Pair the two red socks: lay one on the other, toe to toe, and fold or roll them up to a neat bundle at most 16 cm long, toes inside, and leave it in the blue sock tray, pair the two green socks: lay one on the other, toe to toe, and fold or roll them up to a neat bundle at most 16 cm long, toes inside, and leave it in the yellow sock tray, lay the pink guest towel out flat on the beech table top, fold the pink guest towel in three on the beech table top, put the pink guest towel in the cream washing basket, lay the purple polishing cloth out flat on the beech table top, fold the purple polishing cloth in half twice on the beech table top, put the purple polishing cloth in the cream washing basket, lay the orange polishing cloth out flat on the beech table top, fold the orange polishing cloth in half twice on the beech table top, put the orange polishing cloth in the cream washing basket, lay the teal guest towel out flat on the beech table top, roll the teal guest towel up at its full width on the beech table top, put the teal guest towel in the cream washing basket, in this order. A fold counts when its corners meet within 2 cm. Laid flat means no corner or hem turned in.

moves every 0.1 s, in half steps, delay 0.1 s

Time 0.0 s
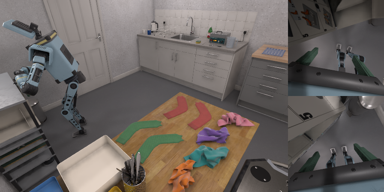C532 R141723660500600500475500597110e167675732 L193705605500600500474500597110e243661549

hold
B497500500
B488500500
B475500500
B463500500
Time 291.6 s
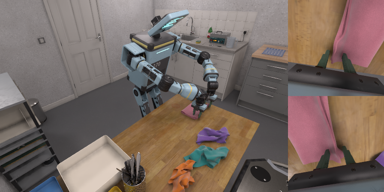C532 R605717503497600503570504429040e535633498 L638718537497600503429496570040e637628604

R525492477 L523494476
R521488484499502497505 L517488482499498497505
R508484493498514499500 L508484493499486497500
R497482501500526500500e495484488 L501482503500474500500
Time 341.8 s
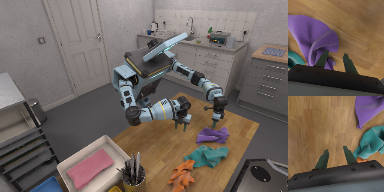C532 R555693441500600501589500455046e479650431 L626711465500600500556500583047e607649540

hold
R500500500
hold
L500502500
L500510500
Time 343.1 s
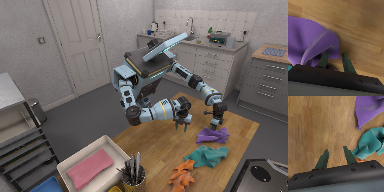C532 R555693440500600500591500458046e480650431 L626723464498600498564503577041e602654537

L497502494500500500490
L495502493500500500490
L495502493500500500493
L494502494
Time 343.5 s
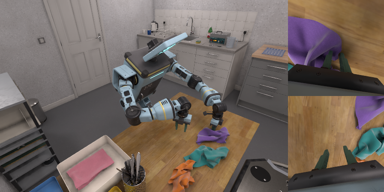C532 R555692440501600500591500458046e480650431 L625723462498600497564503577023e601654536

L494502494500500500491
L492502493
L492502493500500500495
L492502493500500500495
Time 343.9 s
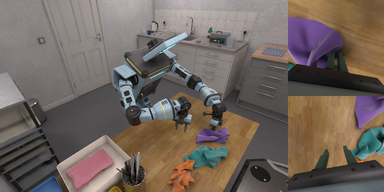C532 R555692440500600500591500458046e480650431 L623723461498600497564503577010e599653534

L497502494502500501505
L496502495
L497502498500500500497
hold
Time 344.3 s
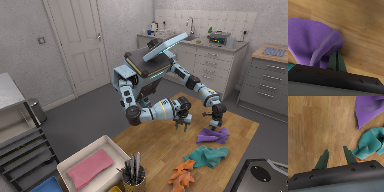C532 R555693440500600500591500458046e480650431 L622723460498600498564503577004e595653532

hold
hold
hold
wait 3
L501494503500486500500
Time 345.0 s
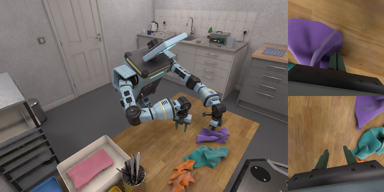C532 R555692440501600500591500458046e480650431 L622723460498600497564503577002e596653532

L500484507501470498500
L501476510500464500500e535492523
L500474512502464501500
L500474516502466501500
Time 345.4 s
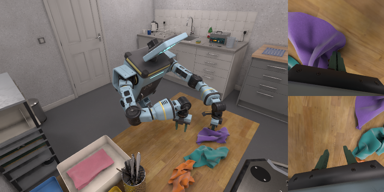C532 R555692440501600500591500458046e480650431 L623719461499600497546503589002e601652536

L498474520502466501500
L499474525500464500500
L496474530500464500500
L495476532502466501500
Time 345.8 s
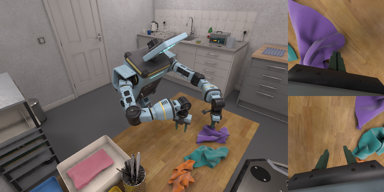C532 R555693440501600500591500458046e480650431 L622714466500600498522502598002e608651542

L494478534502466501500e535494536
L495482536502464501500
L497484542502464501500
L496484544501464503500
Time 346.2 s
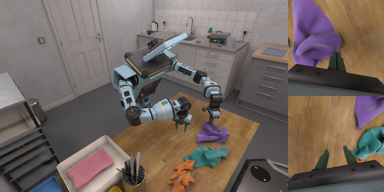C532 R555693440501600500591500458046e480651431 L621709474500600498496502600002e616651551

L496486544501466503500
L497490542502466501500
L498492543502464501500
L499494541502464501500
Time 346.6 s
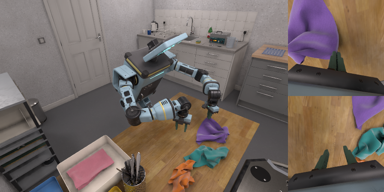C532 R555692440501600500591500458046e480650431 L620707483500600499471501596002e622652560

L500496539500464500500
L501500535500466500500e513500533
L502502533502466501500
L501502531502466501500
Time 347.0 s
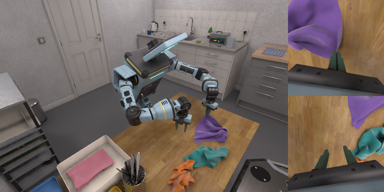C532 R555692440501600500591500458046e480650431 L620706492500600499447501585002e625652568

L501506531502464501500
L503504527502464501500
L500504523502468501500
L502502513501480498500
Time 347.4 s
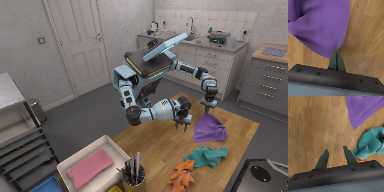C532 R555693440500600500591500458046e480650431 L621707498499600500427500568002e627654574

L500502504
hold
hold
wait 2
R518506501500492500500
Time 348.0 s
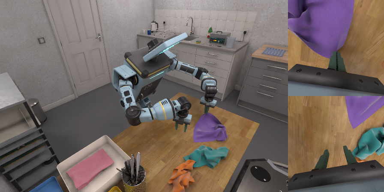C532 R555692440500600500591500458046e480650431 L621707499500600500423500563002e627654576

R536510505500486500500
R552514507500484500500
R560520505499484497500
R567528504499482497500
